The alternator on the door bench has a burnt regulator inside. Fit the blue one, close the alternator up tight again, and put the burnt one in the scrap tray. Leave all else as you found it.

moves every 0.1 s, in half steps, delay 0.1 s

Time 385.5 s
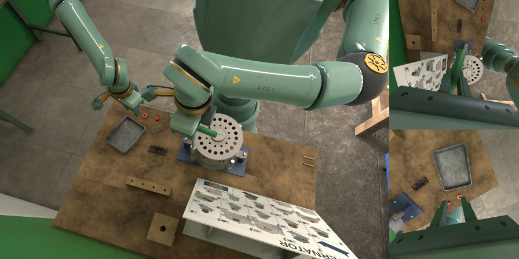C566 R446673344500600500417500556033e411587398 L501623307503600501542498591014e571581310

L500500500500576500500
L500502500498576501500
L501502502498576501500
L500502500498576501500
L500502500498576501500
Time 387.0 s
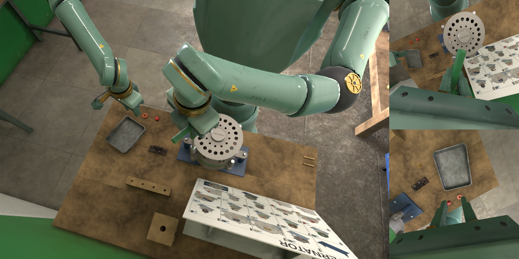C566 R446673344500600500417500556033e411587398 L502623301500600497562498422014e568591312

L500500500500544500500
L500500500500532500500
L501500502500530500500
L501500502500530500500e503504501
L501500502500530500500
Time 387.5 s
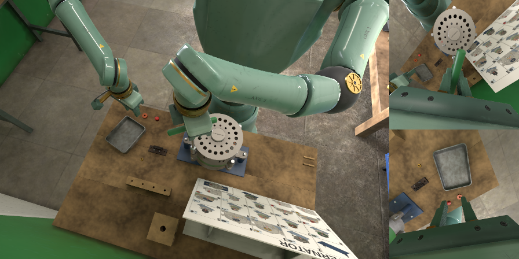C566 R446673344500600500417500556033e411587398 L501624300498600498529498404014e568592312

L500500500500530500500e502496499
L500500500500532500500
L500500500500530500500
L501500502500530500500e503504501
L501500502500530500500e502496499
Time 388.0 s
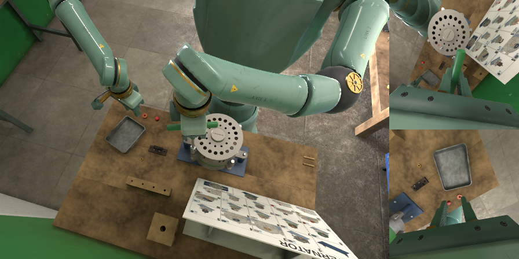C566 R446673344500600500417500556033e411587398 L500624300498600498507498400014e568591312

L501500502500530500500
L500500500500530500500e503502501
L500500500500532500500
L500498500500494500500
L501498502
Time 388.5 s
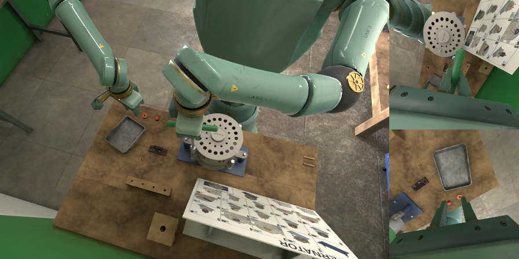C566 R446673344500600500417500556033e411587398 L499624300497600499485498401015e568591312

hold
hold
hold
L500488500
L500478500500494500500
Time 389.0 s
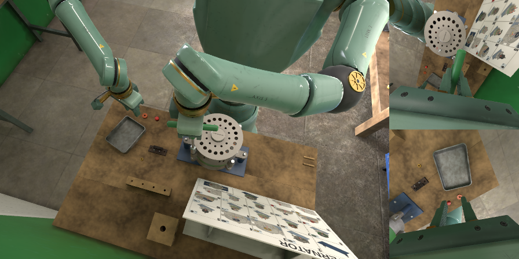C566 R446673344500600500417500556033e411587398 L499623300497600499492498400014e569590312

L501466502500458500500
L501456502500418500500
L503452501500396500500
L506456501500392500500
L513470499500392500500
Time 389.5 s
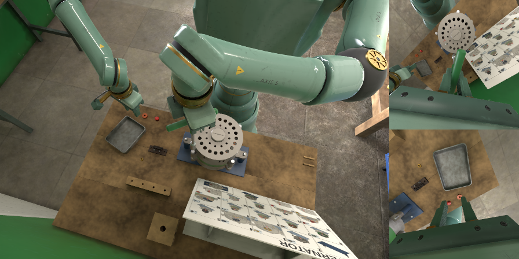C566 R446673344500600500417500556033e411587398 L502614301499600497549498413014e570579311

L519484497500392500500
L525494494500392500500
L526496493500392500500
L526498493500392500500
L526498493500392500500
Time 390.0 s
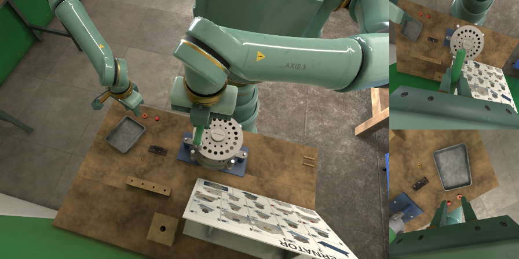C566 R446673344500600500417500556033e411587398 L509611302501600497600499492014e576566310

L526498493500392500500
L528498492500392500500
L526496493500392500500
L526496493500392500500
L526496493500392500500
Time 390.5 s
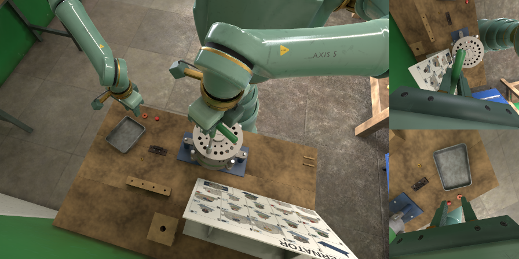C566 R446673344500600500417500556033e411587398 L514611303503600499562499579014e583556311

L526496493500392500500
L527498495500392500500
L527498495500392500500
L528498496501390502500e520476509
L530496495501390502500e524488501
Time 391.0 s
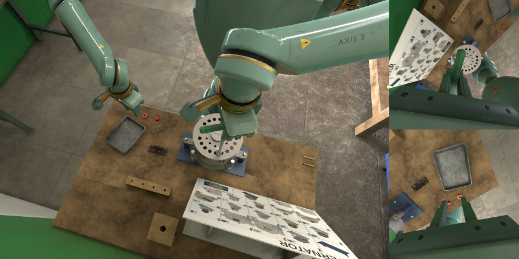C566 R446673344500600500417500556033e411587398 L518611301502600501469499595014e588546315

L532498494500392500500e524496497
L529498493502392499500e523494499
L527498495500392500500e522498498
L527498495500392500500e523496499
L527500495500400500500e523496499
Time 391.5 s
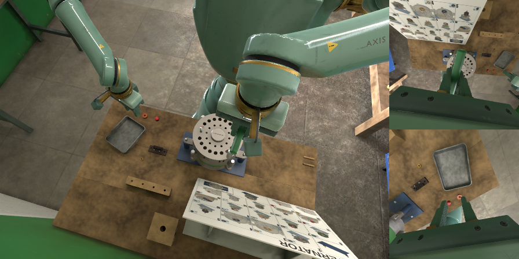C566 R446673344500600500417500556033e411587398 L523611297499600502404499527014e594544315

L523498495501410502500e517494501
L517498497500432500500e515500498
L511498498500456500500
L504498500500478500500
hold
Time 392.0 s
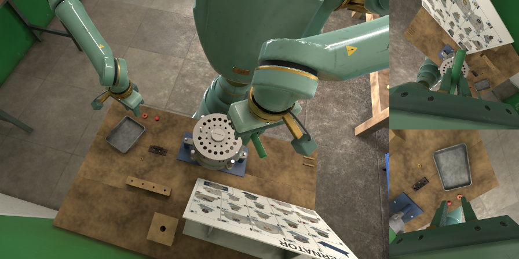C566 R446673344500600500417500556033e411586398 L528611294498600502406498466014e599543315

hold
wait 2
L501506502500510500500
L499514503500520500500
L498524504500526500500
L497528502500524500500
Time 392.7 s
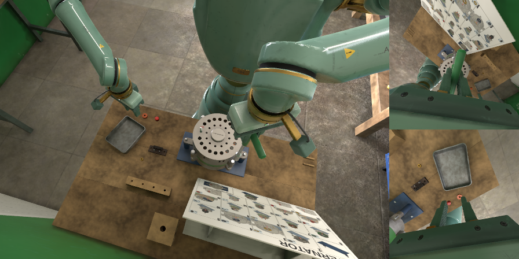C566 R446673344500600500417500556033e411586398 L527613294498600502404498471014e599544314

L498530501500520500500
L499526503500514500500
L501520502
L501512502
hold
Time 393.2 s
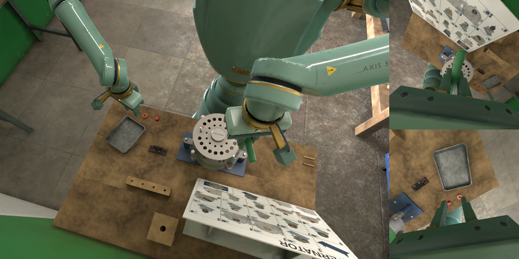C566 R446673344500600500417500556033e411586398 L527620295498600502401499486014e598550311

hold
hold
L501500502
L499504503500502500500
L499508503
L501508502
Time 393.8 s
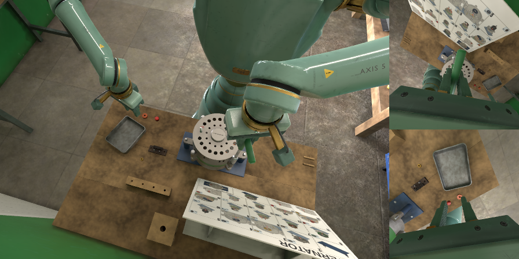C566 R446673344500600500417500556033e411586398 L527621295498600502401498486014e598550311

L501506502500522500500
L501502502500564500500
L500500500500596500500
L500498500500608500500
L500498500500608500500
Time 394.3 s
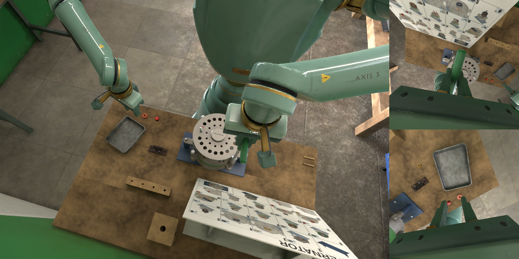C566 R446673344500600500417500556033e411586398 L527623297499600503404498526014e600555309

L500500500500608500500
L499500503500608500500
L499500503500608500500
L499500503501608502500
L501500502501608502500
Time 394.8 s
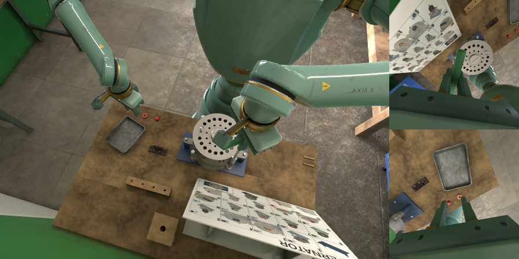C566 R446673344500600500417500556033e411586398 L529623299503600502468499595014e601566305

L501500502501610502500
L500500500501608502500
L498500501501608502500
L499500503498608501500
L499500503499610503500
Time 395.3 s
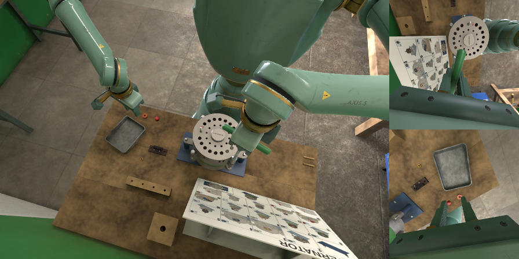C566 R446673344500600500417500556033e411586398 L532623299504600500561498579014e601576304

L501500502501608502500
L501500502501608502500e494546499
L501500502501608502500
L501500502501608502500
L501500502501608502500
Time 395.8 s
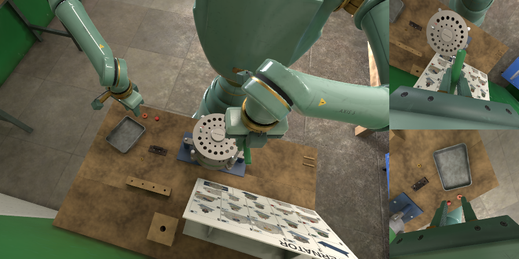C566 R446673344500600500417500556033e411587398 L533623296502600497600498493014e600586303

L499498503501608502500e492526503
L501498502501608502500e498510501
L501498502501608502500e500502500
L501500502501610502500e500502500
L499500503500610500500e500498500
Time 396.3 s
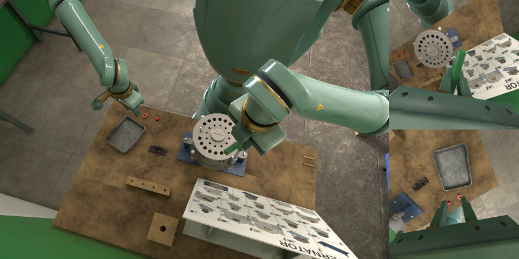C566 R446673344500600500417500556033e411587398 L532623293499600497551498414014e599591303

L501500502502608499500
L501500502502608499500
L500500500503608501500
L500498500501586502500
L501492502501544502500
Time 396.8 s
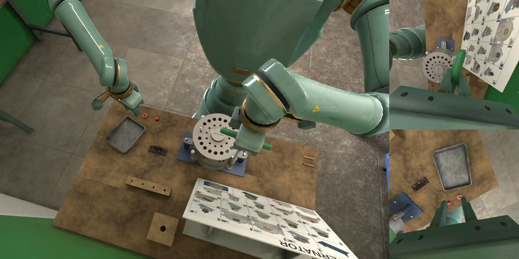C566 R446673344500600500417500556033e411587398 L529623293497600499456498410014e597595304

L501488502
L499486503500484500500
L499492503500442500500
L501496502500406500500
L501498502500392500500
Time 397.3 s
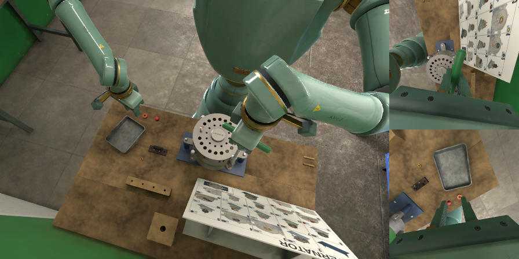C566 R446673344500600500417500556033e411586398 L528622293497600500454498411014e597593304

L501496502500390500500
L501496502500390500500e511464498
L499496503500390500500
L498498501500390500500
L500498500498390501500
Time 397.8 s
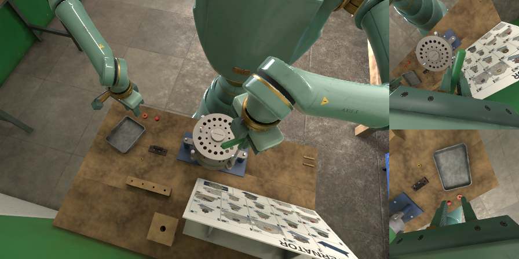C566 R446673344500600500417500556033e411586398 L532622293499600498549499413014e600584303

L501498502500390500500e508470502
L501496502500390500500
L500496500500390500500
L500498500500390500500
L501498502500390500500
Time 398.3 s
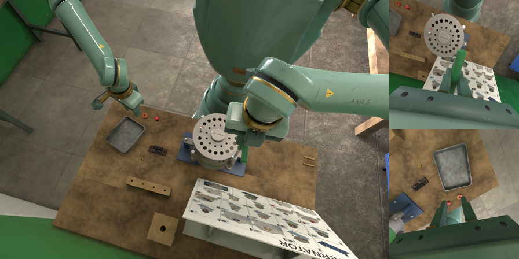C566 R446673344500600500417500556033e411586398 L533621296501600498600499494014e602574304

L501496502500388500500
L500496500500390500500
L500498500500390500500
L500498500500390500500
L500496500500390500500
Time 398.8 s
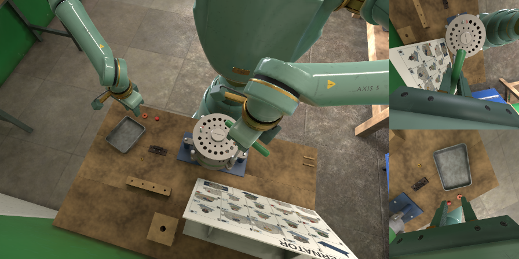C566 R446673344500600500417500556033e411586398 L532622299503600500559499581014e602563306

L500496500500390500500
L501498502500390500500
L501498502500390500500
L501498502500390500500
L502498499500388500500
